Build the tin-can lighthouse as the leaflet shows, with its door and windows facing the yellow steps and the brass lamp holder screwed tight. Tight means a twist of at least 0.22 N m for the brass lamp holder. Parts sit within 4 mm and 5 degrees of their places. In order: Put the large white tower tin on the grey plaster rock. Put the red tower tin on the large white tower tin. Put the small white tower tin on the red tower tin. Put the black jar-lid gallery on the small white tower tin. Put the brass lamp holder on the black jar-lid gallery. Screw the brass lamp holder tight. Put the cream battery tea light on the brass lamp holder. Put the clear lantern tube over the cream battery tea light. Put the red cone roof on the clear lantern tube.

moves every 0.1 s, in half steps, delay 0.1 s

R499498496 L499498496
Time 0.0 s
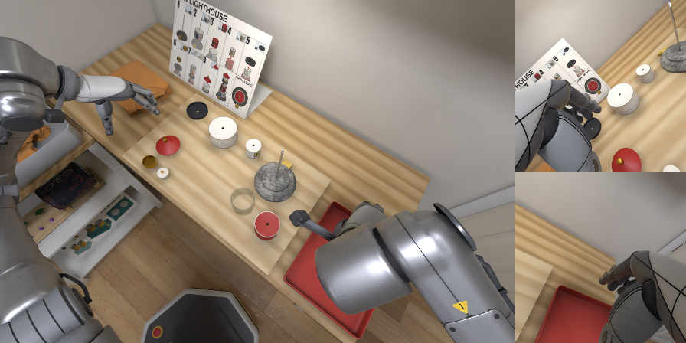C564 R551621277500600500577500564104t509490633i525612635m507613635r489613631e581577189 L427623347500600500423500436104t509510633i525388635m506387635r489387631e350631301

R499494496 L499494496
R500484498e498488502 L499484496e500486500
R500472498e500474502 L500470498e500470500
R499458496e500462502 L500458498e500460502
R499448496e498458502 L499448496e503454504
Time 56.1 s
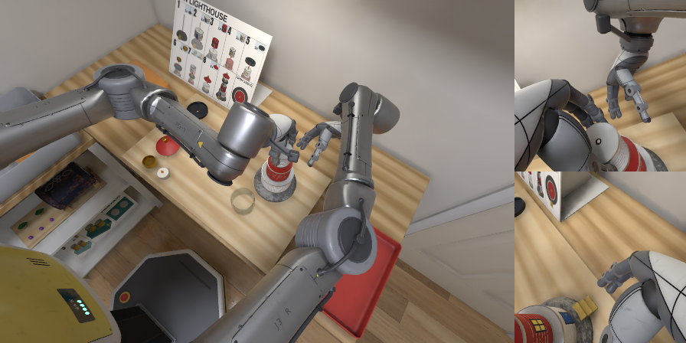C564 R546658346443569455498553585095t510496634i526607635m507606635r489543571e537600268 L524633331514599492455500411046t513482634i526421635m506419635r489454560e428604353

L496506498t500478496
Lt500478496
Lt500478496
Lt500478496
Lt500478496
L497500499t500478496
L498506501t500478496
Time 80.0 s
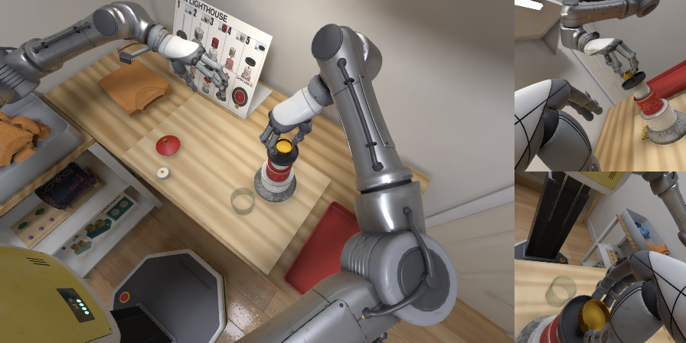C564 R523624331500600500404500474037t514524634i526576635m507577635r489547560e549582256 L471624378544588484417547530099t509507633i526391635m507391635r489457571e348609368

R499508496t502529491
R499506496t502529491
Rt502530492i498486497
Rt502530492m500486496
R501498497t502530492
Rt502530491
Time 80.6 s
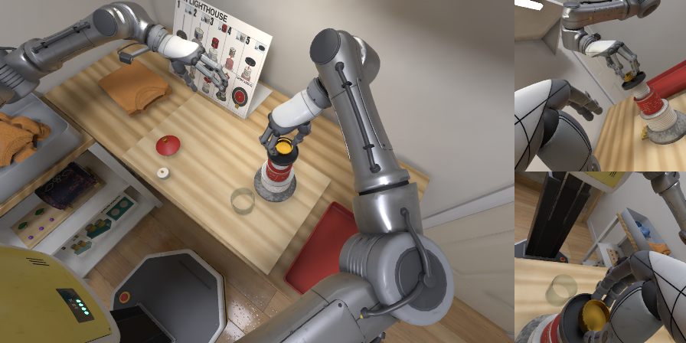C564 R523625331500600500404500474037t514523634i526576635m507577635r489547560e549583256 L471624378544588484417547530099t509507633i526391635m507391635r489457571e349609368

Rt502530491
Rt502530491
Rt502530491
Rt502530491
R499500496502510499500t502530491
R499504496502534499500t502530491
R499504496500560500500t502530491
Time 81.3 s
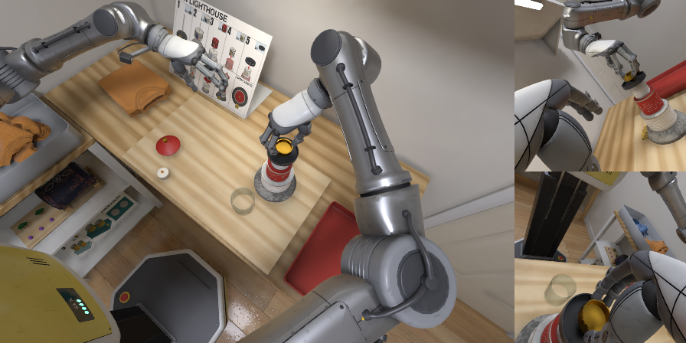C564 R523625331501600500401501484037t514523634i526576635m507577635r489547560e550583253 L471624378544588484417547530099t509507633i526391635m507391635r489457571e349609368

R501504497501584502500t502530491
R502506496501600502500t502530491
R501506494503604501500t502530491
R502506496503604501500t502529491m499485495
R502506496501606502500t502529491
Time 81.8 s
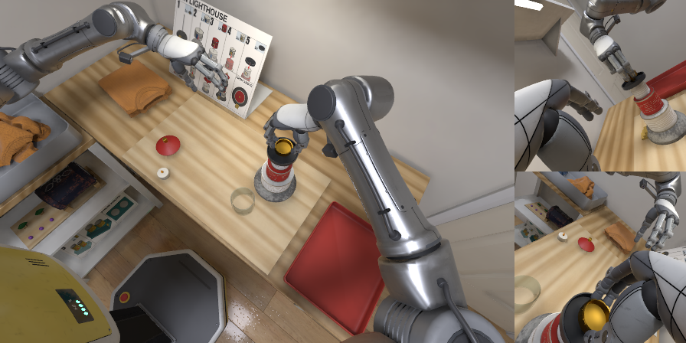C564 R523625331501600500425501566037t514524634i526576635m507577635r489547560e558583231 L471624378544588484417547530099t509507633i526391635m507391635r489457571e349609368

R502508496501604502500t502529491
R501508494503604501500t502529491i498485496
R499506496503606501500t502529492
R501508497502604499500t502528492
R501508497500604500500t502528492
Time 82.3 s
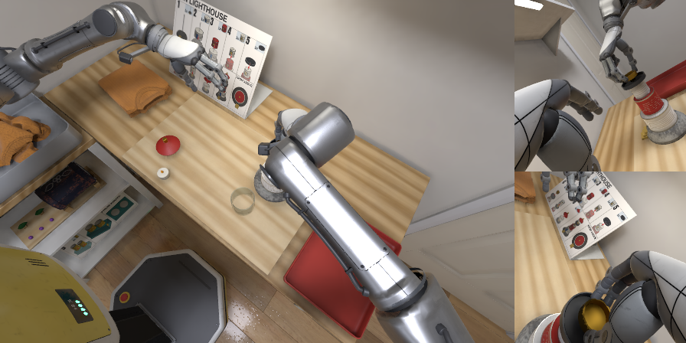C564 R523625331500600500512500599037t514524634i527577635m507578635r489547560e560584225 L471624378544588484417547530099t509507633i526391635m507391635r489457571e349609368

R501508497500606500500t502528492
R501508497500606500500t502528492
R499506496499604498500t502529491i497485496
R499506496499600498500t502529491
R501506497496584498500t502529492
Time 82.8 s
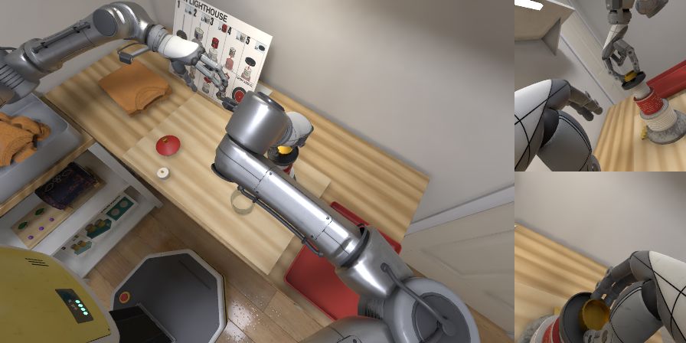C564 R523625331499600502588500548037t514524634i526577635m507577635r489547560e553590246 L471624378544588484417547530099t509507633i526391635m507391635r489457571e349609368

R499504496496560498500t501518496i498491498m500491497
R501502494497530499500t500503500i500499500m500499500
R501500494t500499500i500501500m500501500
R501496494
R501494494499500498500i500501500m500501500
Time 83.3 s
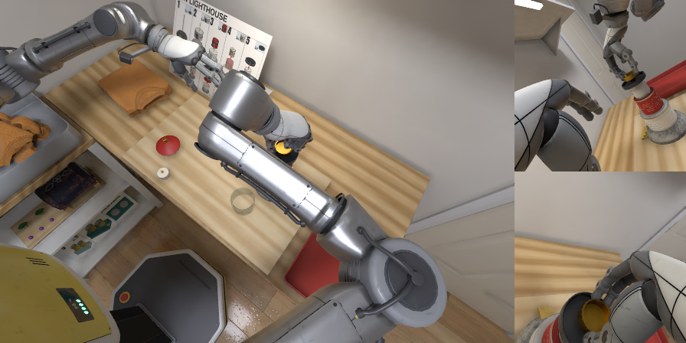C564 R523625331500600501597500522041t514521634i527578635m507579635r489547560e550588253 L471624378544588484417547530099t509507633i526391635m507391635r489457571e349609368

R501492497t500500499i500501500m500501500
R501492497500488500500t500497500i500504500m500504500
R501496497500458500500t499493500i500507500m500507500r500498504
R501498497500430500500i499507500r500499505
R501494494500412500500t499496500i499504500m500504500r500499506
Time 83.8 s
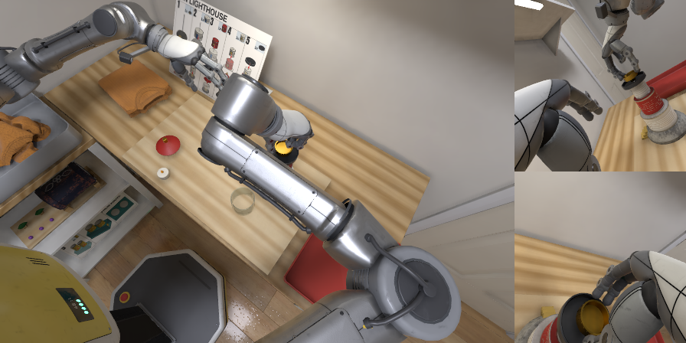C564 R523624331500600500587500549053t513516634i526585635m507585635r489545563e553586246 L471624378544588484417547530099t509507633i526391635m507391635r489457571e349609368

R501492494500402500500t500499500r500499506
R501494497501396502500r500499505
R501498497501396502500r500498504
R501496497502398503500
R501498497502398503500
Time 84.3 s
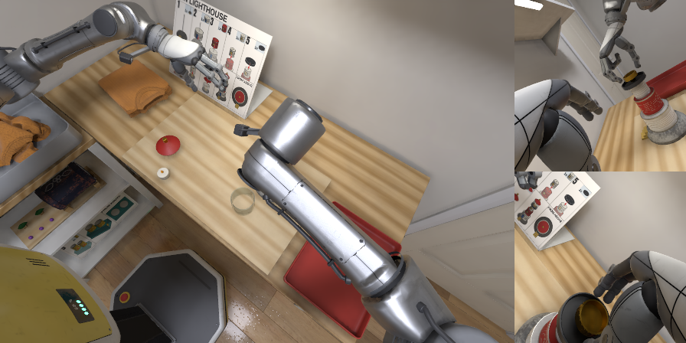C564 R523623331501600499513501599056t513514634i526586635m507587635r489543571e559583226 L471624378544588484417547530099t509507633i526391635m507391635r489457571e349609368

R501496497502398503500
R500496500502398503500
R500494500501398502500
R498496501501398502500
R497496499501398502500
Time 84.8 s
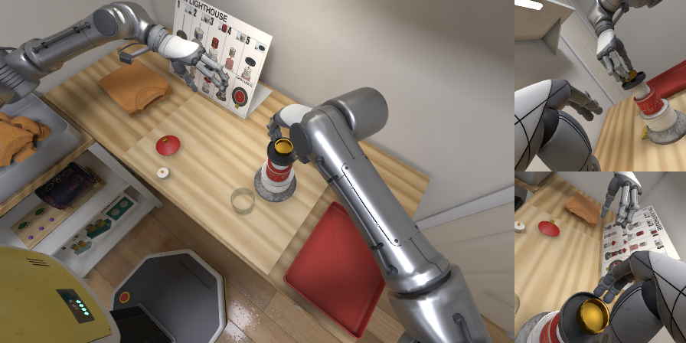C564 R524623331502600500427501569056t513514634i526586635m507587635r489543571e559581230 L471624378544588484417547530099t509507633i526391635m507391635r489457571e349609368

R496496498499398503500
R496496498498398501500
R496496501497402499500
R496498501497410499500
R496500498497422499500
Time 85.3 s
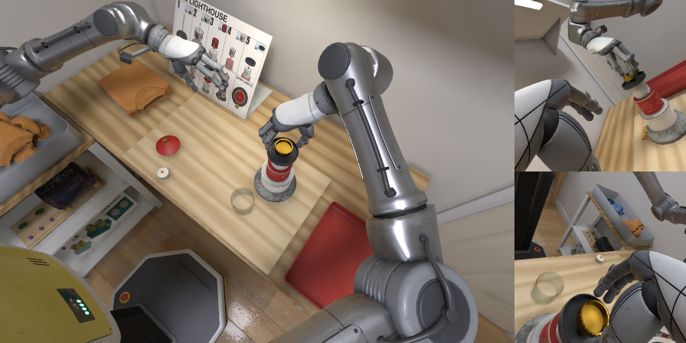C564 R524623331500600501401500486056t513514634i526586635m507587635r489543571e551583252 L471624378544588484417547530099t509507633i526391635m507391635r489457571e349609368

R498504497497440499500
R498506497499456498500t500503500i500497500m500497500
R498506497499466498500t501507500i500494500m500494500
R499504496499476498500t502509500i500491500m500491500
R501500497499488498500t502511500i500490500m500490500
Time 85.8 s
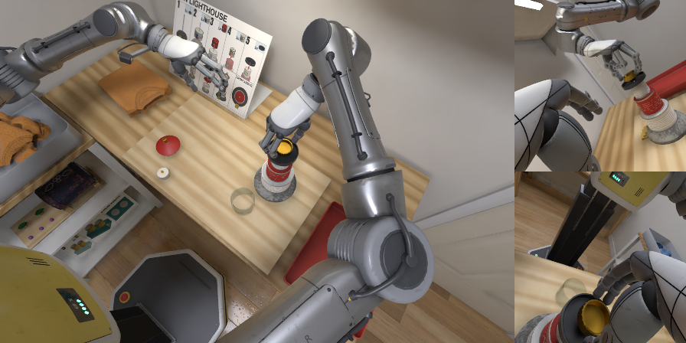C564 R524625331500600501415500448044t514520634i526581635m507581635r489543571e545584262 L471624378544588484417547530099t509507633i526391635m507391635r489457571e348609368

Rt500503500i500499500m500499500
R498498497t500508498i499497499m500497498r500500499
Rt501520495i499492498m500491496r500500497
R498500497500510500500t502528492i499487497m499487496
R498502497500532500500t502527492r500500497
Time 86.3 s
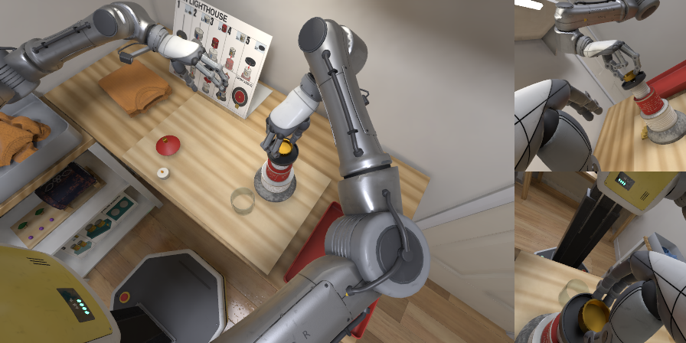C564 R523625331501600500412501452037t514524633i526577635m507578634r489543568e545584262 L471624378544588484417547530099t509507633i526391635m507391635r489457571e348609368

R499506496500558500500t502529492i498486497m499486496r500500497
R499508496501580502500t502529492i498486497r500500497
R501508497501594502500t502529492r500501497
R502508496501600502500t502529491r500501497
R502508496501602502500t502529491r500501497
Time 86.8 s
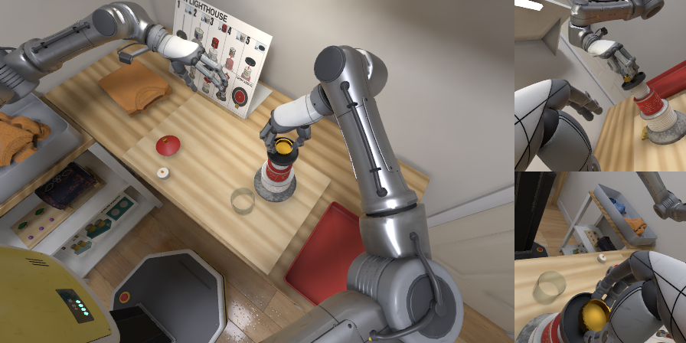C564 R523625331501600499402501520037t514523634i526576635m506577634r489544564e554587244 L471623378544588484417547530099t509507633i526391635m507391635r489457571e349609368

R502508496503602501500t502529492r500501497
R501508497502602499500t502529492
R502508496501600502500t502529492r500501499
R502508496501600502500t502529492r500502499
R501508497502602499500t502529492
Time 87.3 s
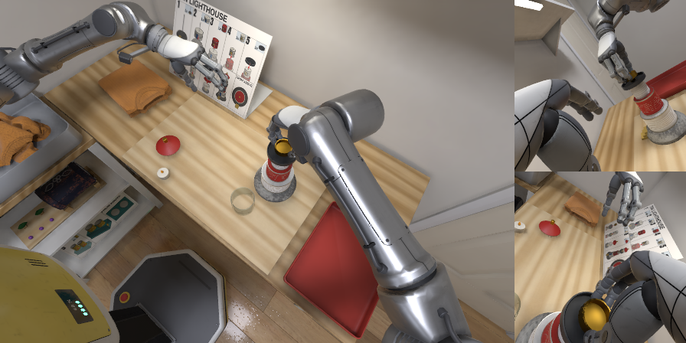C564 R523625331500600499458502591037t514524634i526577635m506577635r489546561e559586226 L471624378544588484417547530099t509507633i526391635m507391635r489457571e349609368

R501508497502602499500t502528492
R502508496502600499500t502529491
R501508497500600500500t502529491
R501508497500602500500t502528491
R501508497499602498500t502528492
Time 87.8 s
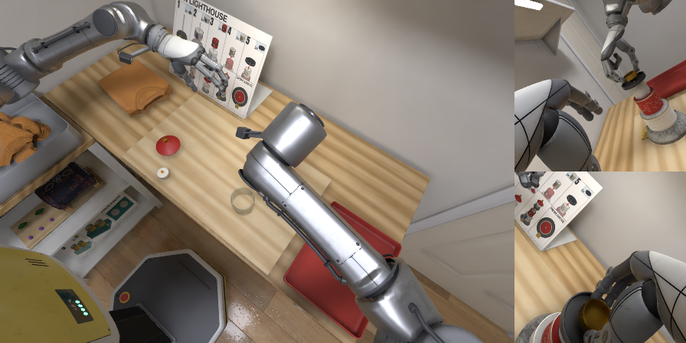C564 R523625331499600500548501588037t514524634i526577635m506577634r489547560e557590233 L471624378544588484417547530099t509507633i526391635m507391635r489457571e349609368

R502508496499602498500t501528492
R502508496498596497500t501528492
R502506496496580498500t501529492
R502506496496558498500t501518496i498491498m500492498
R502504496499528498500t500503500i500499500m500498500
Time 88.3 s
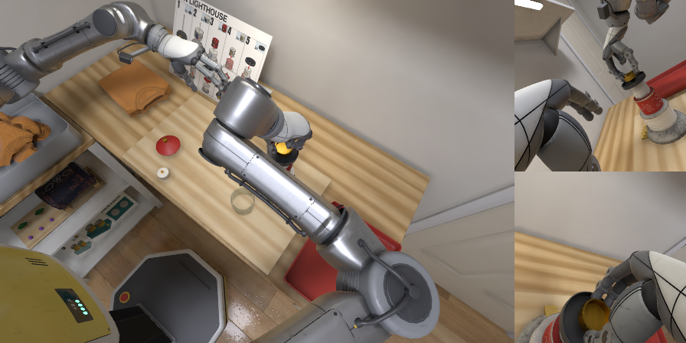C564 R523625331499600500595501530037t514523634i526577635m506577634r489547560e550592252 L471624378544588484417547530099t509507633i526391635m507391635r489457571e349609368

R501500494499508498500t500500499i500501500m500501500
R501498494t500500499
R501496494i500501500m500501500
R501494497t500500501i500501500m500501500
R501494497500488500500t499497500i500504500m500504500
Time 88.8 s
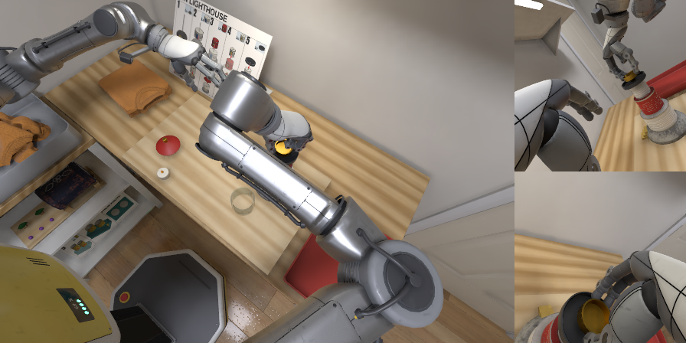C564 R524625331500600500596500526042t514521633i527579635m506579635r489547560e550590253 L471624378544588484417547530099t509507633i526391635m507391635r489457571e349609368

R501496497500460500500t499493500i499508500m500508500r500498504
R501496494500432500500t499494500r500499505
R501492494501412502500m501504500r500499506
R501490497501402502500t500499500i500501500r500499506
R501492497501398502500r500499505
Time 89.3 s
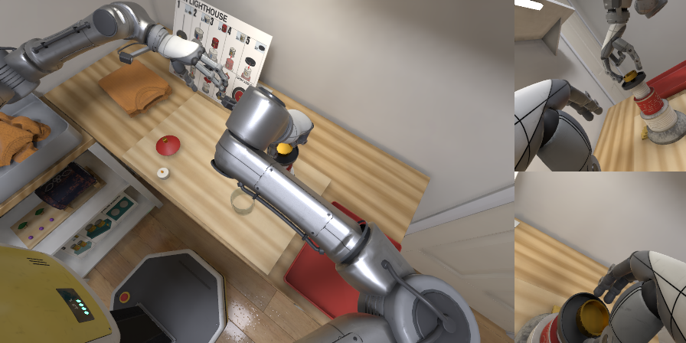C564 R523624331500600498562501578056t513514634i526587635m507587635r489545567e556587237 L471624378544588484417547530099t509507633i526391635m507391635r489457571e349609368

R501496497502398503500t500501500r500498504
R502498496502400503500
R502496496504400502500
R501496497504400502500
R502496499502400503500
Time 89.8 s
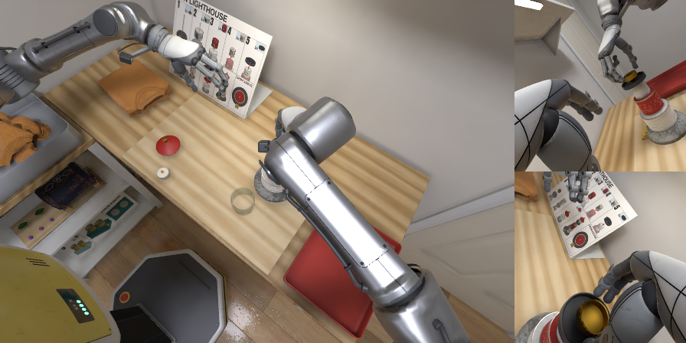C564 R524623331501600499465501594055t513515634i526587635m507587635r489543571e560583224 L471624378544588484417547530099t509507633i526391635m507391635r489457571e349609368

R500496500499398503500
R497496499499400503500
R497496499499400503500
R497496499499398503500
R496496498499398503500
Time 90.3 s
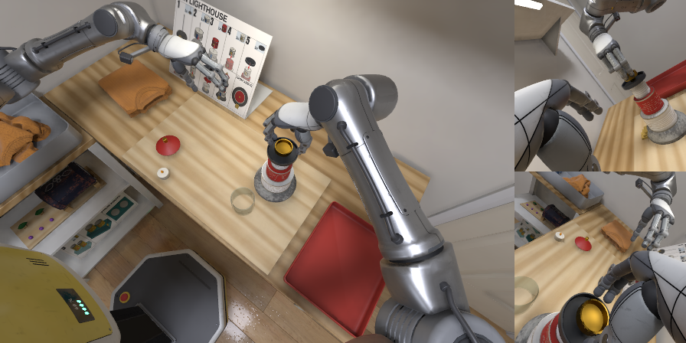C564 R524623331500600500404500527055t513515634i526587635m507587635r489543571e556584239 L471624378544588484417547530099t509507633i526391635m507391635r489457571e349609368

R496498498498402501500
R496498498499412498500
R496498498499424498500
R498504497497442499500
R501508497497456499500t500502500i500497500m500498500
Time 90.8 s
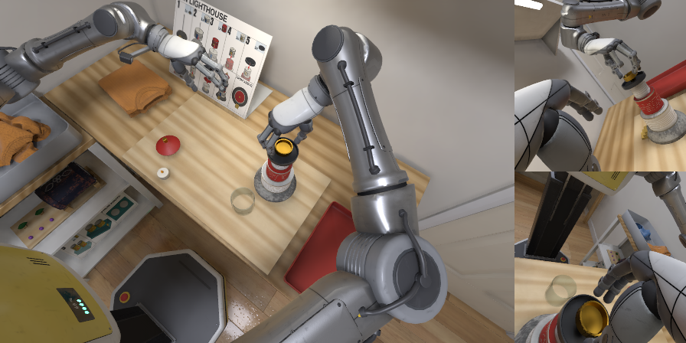C564 R524624331499600500409500460055t513515634i526587635m507587635r489543571e547585258 L471624378544588484417547530099t509507633i526391635m507391635r489457571e348609368

R501506497499466498500t501506500i500494500m500494500
R498502497499476498500t501509500i500491500m500491500
R498500497499488498500t502511500i500490500m500490500
Rt500503500i500497500m500497500
R501500497500500500500t500509498i499497499m500498499r500500499
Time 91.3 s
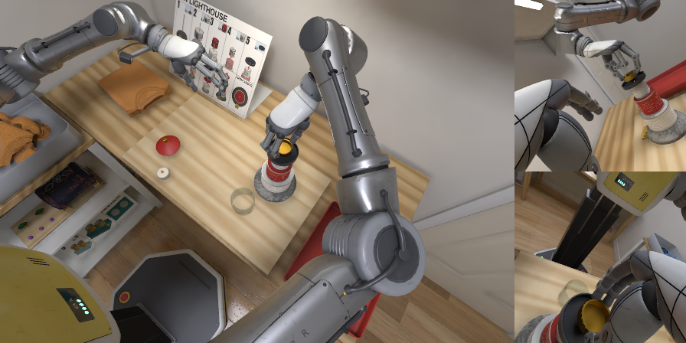C564 R523625331500600500416500447041t514521634i526578636m507578635r489543571e544585263 L471624378544588484417547530099t509507633i526391635m507391635r489457571e348609368

R501500497t501520495i498492498m499493497r500500497
R499500496500510500500t502528492i498487497m499488496
R499502496500532500500t502527493r500500497
R499504496500556500500t502528492i499484496m500486496r500500497
R499506496500580500500t502528492r500500497
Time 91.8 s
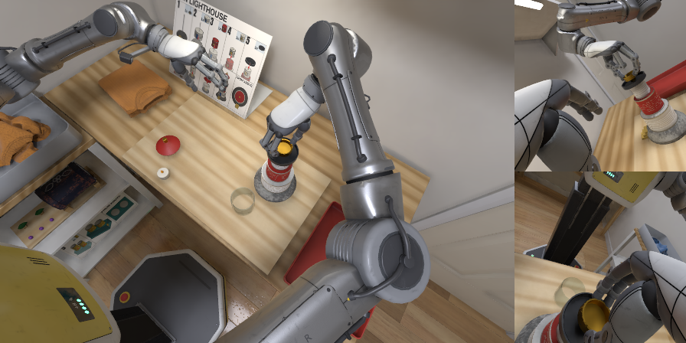C564 R523625331501600499404500474038t514523634i526577635m507577634r489543566e547586258 L471624378544588484417547530099t509507633i526391635m507391635r489457571e348609368

R499506496501596502500t502529492i498485497r500501497
R502506496501602502500t502529491i498486497r500501497
R502506496501602502500t502530491r500501497
R502508496503602501500t502529492r500501497
R502508496503602501500t502529492
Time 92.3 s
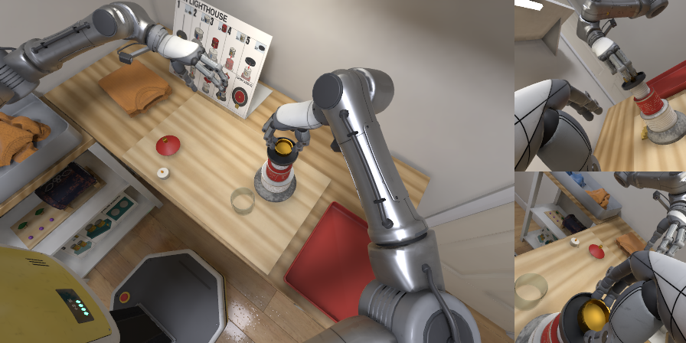C564 R524625331501600499416501554037t514524634i526577635m507577634r489545562e557589235 L471624378544588484417547530099t509507633i526391635m507391635r489457571e349609368

R501508494501602502500t502529492r500501498
R502508496501600502500t502529492r500502499
R499508496502600499500t502529492
R499508496502602499500t502529492
R499508496500600500500t502529492
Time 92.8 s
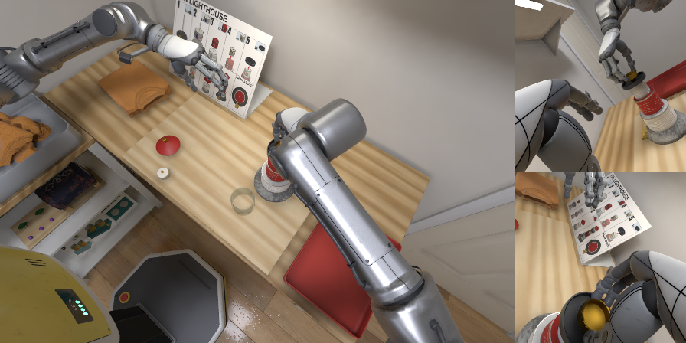C564 R523625331500600500494500600037t514524634i526577635m507577634r489547560e559589225 L471624378544588484417547530099t509507633i526391635m507391635r489457571e349609368

R501508497500600500500t502529492
R501508497499602498500t502528492
R501508497499602498500t502529492
R501508497499602498500t502529492
R501506497499596498500t502529492m499488497
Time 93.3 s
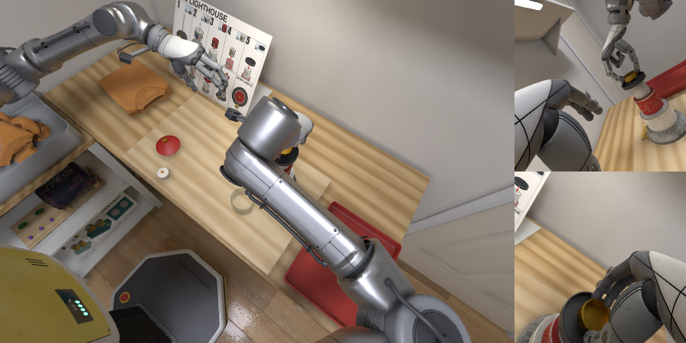C564 R523625331498600501577501564037t514523634i526577635m507577634r489547560e554594241 L471624378544588484417547530099t509507633i526391635m507391635r489457571e349609368

R499506498496580498500t502529492
R501506497496558498500t501518496i499491498m500493498
R501504497498528497500t500503500i500499500m501499500
R501502494499508498500t500499500i500501500m501500500
R502498496m500501500
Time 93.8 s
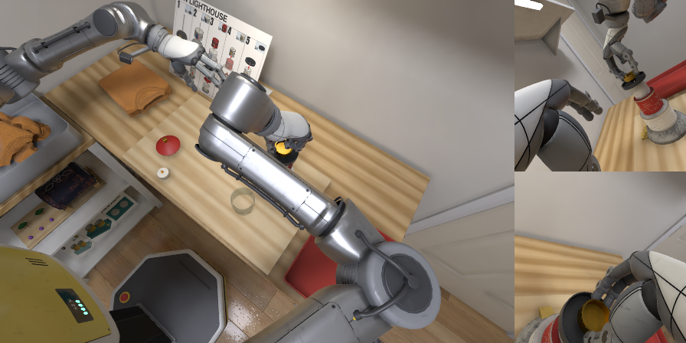C564 R523625331500600501597500526040t514522634i527578635m507578635r489547560e550591252 L471624378544588484417547530099t509507633i526391635m507391635r489457571e349609368

R502496496i500501500
R501494497t500500499i500501500m500501500
R499494496500488500500t500497500i500504500m500504500
R501496497500460500500t499493500i500508500m500508500r500498504
R502498496500432500500t499494500r500499505
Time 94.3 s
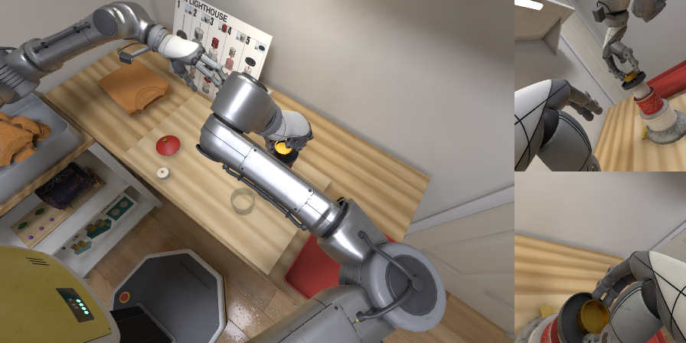C564 R524625331500600500590500545052t513516634i526584635m507584635r489546562e551589249 L471624378544588484417547530099t509507633i526391635m507391635r489457571e349609368

R501494494500412500500t499497500i499504500r500499506
R501490494501402502500r500499506
R501492497501398502500r500499505
R501496497501398502500r500498504
R501496497502398503500r500499502
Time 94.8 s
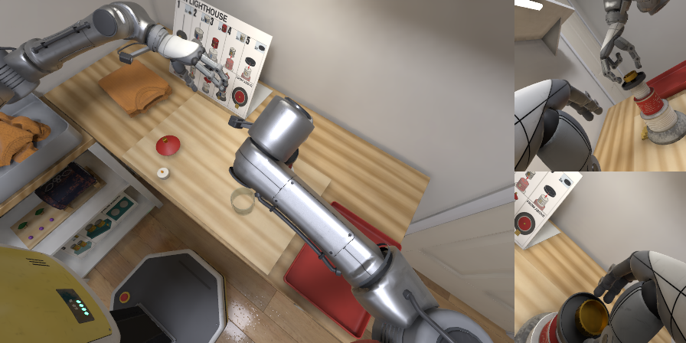C564 R523624331501600498529502596056t513514634i525587635m507586635r489544570e559587229 L471624378544588484417547530099t509507633i526391635m507391635r489457571e349609368

R502496496502398503500
R501496497504400502500
R502496499502400503500
R500498500502400503500
R498496501502400503500
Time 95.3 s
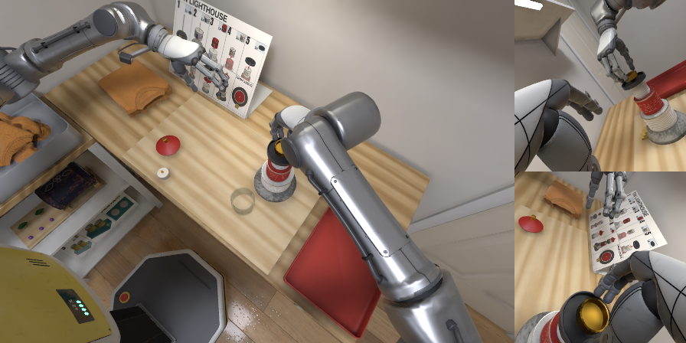C564 R524624331501600500440501580056t513514634i525587635m507586635r489543571e559583227 L471624378544588484417547530099t509507633i526391635m507391635r489457571e349609368

R497496499501398502500
R497496499498398501500
R496496498498398501500
R496496498498402501500
R496498498497412499500
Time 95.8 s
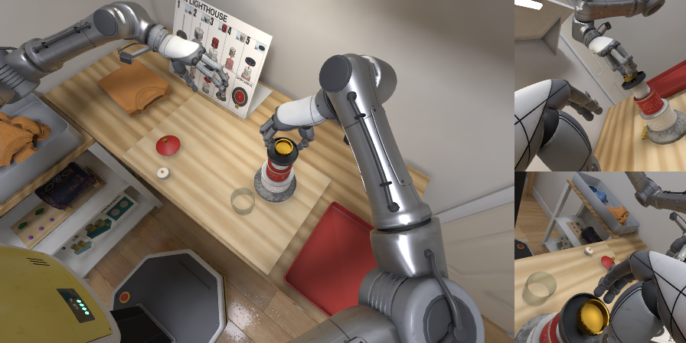C564 R524623331500600501400500500056t513514634i525587635m507586635r489543571e552585248 L471624378544588484417547530099t509507633i526391635m507391635r489457571e349609368

R496498498499424498500
R498504497499440498500
R499508496497456499500t500503500i500497500m500498500
R501506497497466499500t501506500i500494500m500494500
R499502498499476498500t502509500i500491500m500491500
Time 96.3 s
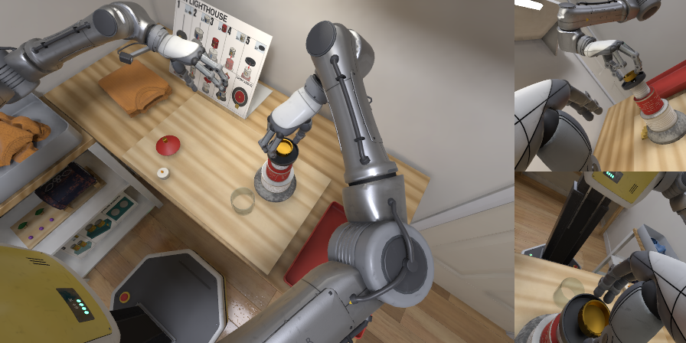C564 R524625331499600500413499451051t513517634i525584635m507584635r489543571e545585261 L471624378544588484417547530099t509507633i526391635m507391635r489457571e348609368

R498500497499488498500t502511500i500490500m500490500
Rt501507500i500494500
Rt500507498i500498499m500498499r500500499
Rt501519495i499494498m500494497r500500497
R501502497502508499500t502529492i499489497m499489496
R501502497502532499500t502527492r500500497
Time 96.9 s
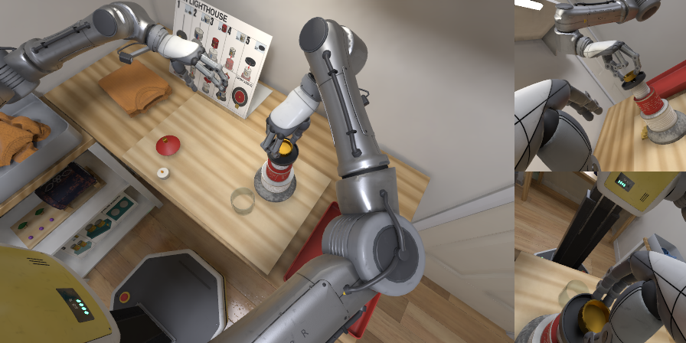C564 R524625331500600500415500447039t514523633i526578635m507579634r489543569e544585262 L471624378544588484417547530099t509507633i526391635m507391635r489457571e348609368

R499504496500558500500t502528492i498486497m499485496r500500497
R499504496501580502500t502528492i498485497m500485496r500500497
R499506496501594502500t502528492r500500497
R502506496501600502500t502528492i498486497r500501497
R502506496501602502500t502529492r500501497
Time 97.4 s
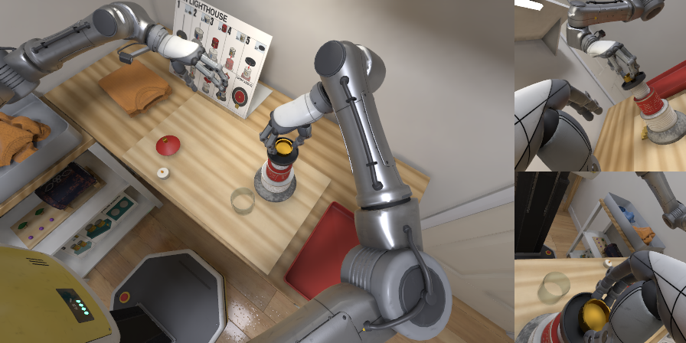C564 R524625331501600500402501519037t514524634i526577635m507578635r489544564e554589245 L471623378544588484417547530099t509507633i526391635m507391635r489457571e348609368

R502506496503604501500t502528492r500501497
R502508496503602501500t502529492r500501498
R502508496501602502500t502528492
R503508498501602502500t502528492r500502499
R502508496502600499500t502528492
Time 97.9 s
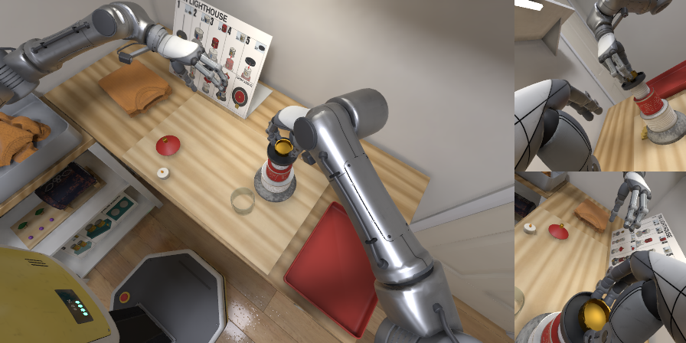C564 R523625331500600499458501591037t514524634i526577635m507578635r489546561e559588226 L471623378544588484417547530099t509507633i526391635m507391635r489457571e349609368

R502508496502600499500t502528492
R502508496502602499500t502528492
R502508496502602499500t502528492
R503508498500602500500t502528492
R503508498500602500500t502528492
